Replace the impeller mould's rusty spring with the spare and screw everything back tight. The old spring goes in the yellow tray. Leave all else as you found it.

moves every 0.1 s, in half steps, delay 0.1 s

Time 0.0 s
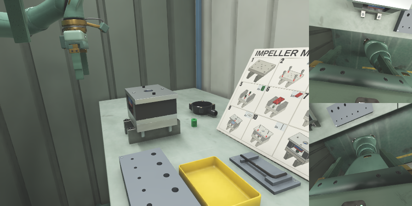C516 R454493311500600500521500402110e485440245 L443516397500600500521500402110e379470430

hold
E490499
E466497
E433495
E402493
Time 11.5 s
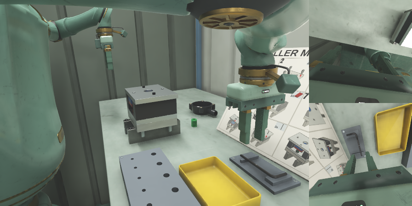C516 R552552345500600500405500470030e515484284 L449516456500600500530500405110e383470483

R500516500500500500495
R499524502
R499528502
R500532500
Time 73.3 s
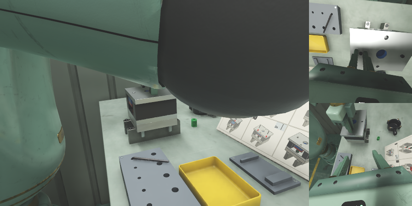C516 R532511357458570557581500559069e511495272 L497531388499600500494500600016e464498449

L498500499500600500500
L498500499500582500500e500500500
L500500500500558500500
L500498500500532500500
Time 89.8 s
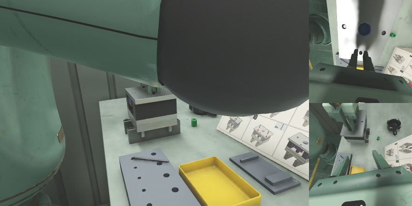C516 R532511357458570557581500559069e511495272 L498531388500600500599500513017e464499448

L500500500501544498500
L500500500500518500500
L498498499500504500500
hold
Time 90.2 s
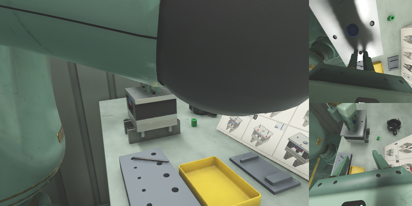C516 R532511357458570557581500559069e511495272 L498531388500600500597500476017e463502446

hold
L500500500500500500484
hold
hold
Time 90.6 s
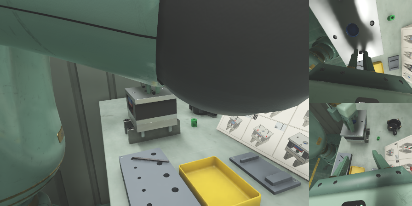C516 R532511357458570557581500559069e511495272 L498531388500600500597500476009e463502446

hold
L500500500500488500500
L498500499500466500500
L498500499500440500500e504484508
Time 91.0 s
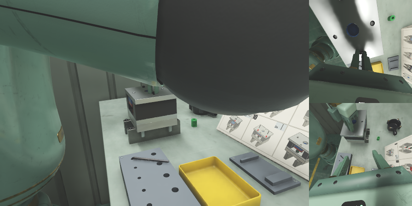C516 R531511357458570557581500559069e511495272 L498531388500600500598500479009e463501446

L498500499502414501500
L497500501500398500500
L497500501500394500500e500468513
L496500501500396500500
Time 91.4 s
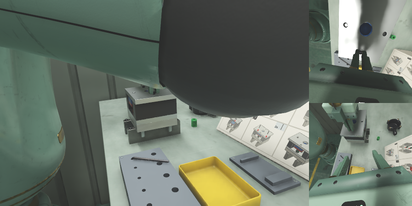C516 R532511357458570557581500559069e511495272 L498531388500600500592500539009e464496449

L496500501499394502500
L496500499499394502500
L496500499501394503500
L496500499501394503500e503466505
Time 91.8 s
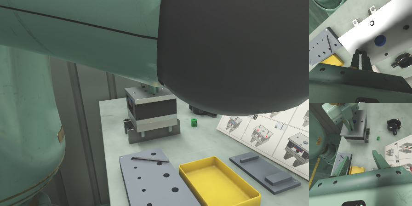C516 R532511357458570557581500559069e511495272 L498531388501600500536500593009e464488452

L496500499499396502500
L496500499500396500500
L496500499500394500500
L497498497499394502500
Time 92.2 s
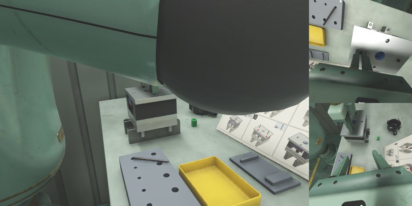C516 R531511357458570557581500559069e511495272 L498531388501600500458500591009e465480453

L497498497499394502500
L497498497500394500500e501470498
L497498497500394500500
L497498495498396499500
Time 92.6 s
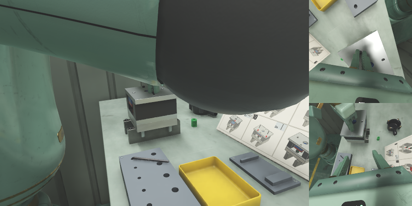C516 R531511357458570557581500559069e511495272 L498531389500600501405500532009e465472453

L499498496498396499500
L499498496499396502500
L499500496499394502500
L499500496498394499500
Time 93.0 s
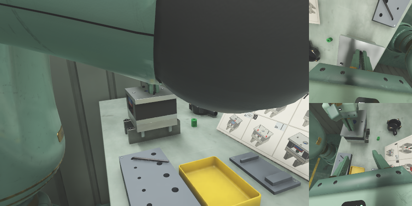C516 R531511357458570557581500559069e511495272 L498531389500600501411500455009e465464452

L501500496499394497500
L501498496500394500500
L501498496500396500500
L501498498500396500500
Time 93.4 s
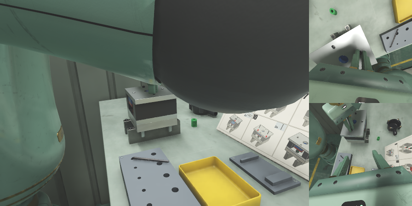C516 R531511357458570557581500559069e511495272 L498531389500600500472500404009e464456449

L501498498501394498500
L501498498501394498500
L501498498500394500500
L501498498500408500500
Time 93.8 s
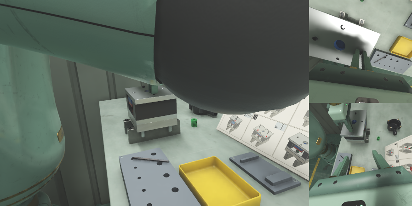C516 R531511357458570557581500559069e511495272 L498531388500600500549500413009e464447445

L501498498501430498500
L500498500501454498500
hold
L500498500500496500500
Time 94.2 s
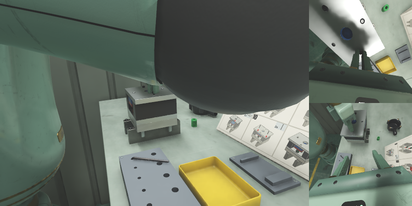C516 R531511357458570557581500559069e511495272 L498531388500600500588500452009e463441442

hold
hold
L500498500500500500515
L500498500500500500507
hold
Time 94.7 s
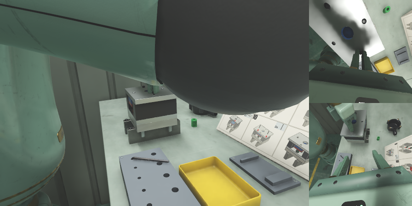C516 R532511357458570557581500559069e511495272 L498531388500600500589500454020e463441441

hold
L498500499500512500500
L498500499500534500500
L498500499500560500500
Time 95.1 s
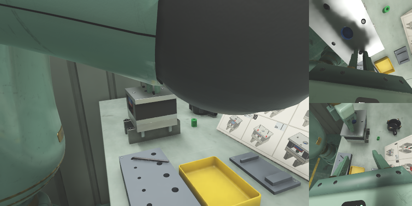C516 R532511357458570557581500559069e511495272 L498531388500600500587500451016e463441442

L498500499500586500500
L500500500500600500500
L500500500500606500500
L498500499500606500500
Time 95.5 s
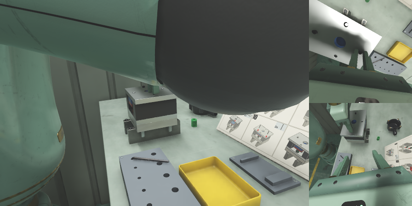C516 R532511357458570557581500559069e511495272 L498531388500600500535500406016e464450447

L497500501500604500500
L497498501500604500500
L498500499500606500500
L500500500500606500500
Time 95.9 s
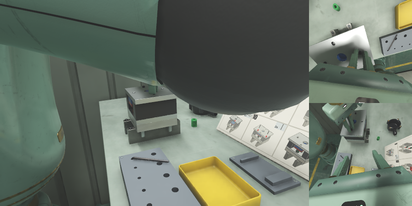C516 R532511357458570557581500559069e511495272 L498530388500600500456500410016e465458450

L500500500500606500500
L498500499500606500500
L498500499500604500500e502542507
L500500500500604500500
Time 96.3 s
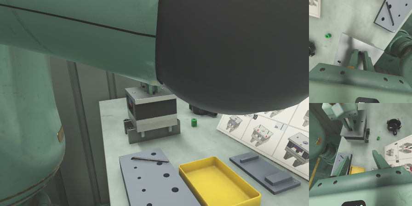C516 R532511357458570557581500559069e511495272 L498531388500600500408500460016e465464452

L500500500500606500500
L498498499501606498500
L498500499501604498500
L500500500500604500500
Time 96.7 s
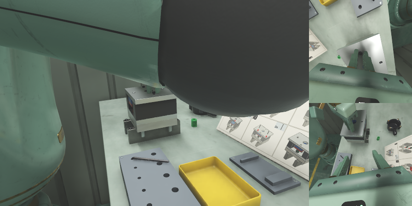C516 R532511357458570557581500559069e511495272 L498531388500600500412500548016e465474453

L500500500500606500500
L498500499500606500500e499542497
L498500499500606500500
L500500500500604500500
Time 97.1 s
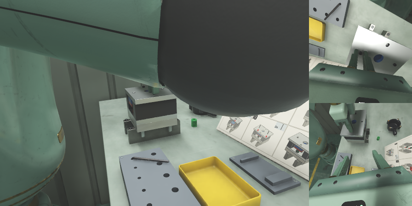C516 R532511357458570557581500559069e511495272 L498531388500600500464500593016e465481453

L500500500500604500500
L498500499500606500500
L498498499501606498500e499540491
L498498499501604498500
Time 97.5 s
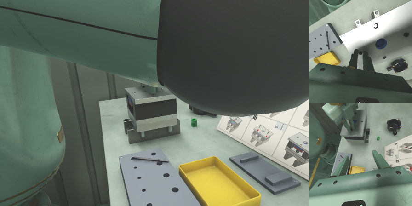C516 R532511357458570557581500559069e511495272 L498531388499600500542500591016e465488451

L498500499500604500500
L501500498500606500500
L499498497500606500500e497538482
L498498499500592500500
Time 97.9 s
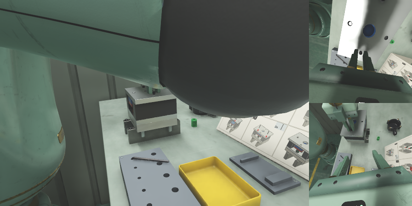C516 R532511357458570557581500559069e511495272 L498531388500600500595500533016e464496449

L498500499500570500500
L499500502500546500500
hold
hold
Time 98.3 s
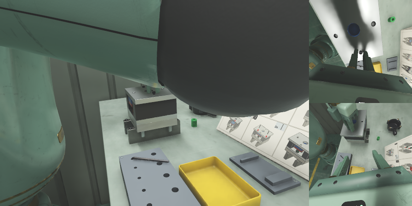C516 R532511357458570557581500559069e511495272 L498531388500600499597500476016e463502447

hold
L498498499502500501484
hold
hold
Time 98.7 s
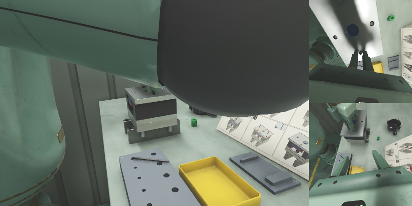C516 R532511357458570557581500559069e511495272 L498531388500600500597500476009e464501446

hold
L498500499500488500500
L498498499500466500500
L498498499500440500500
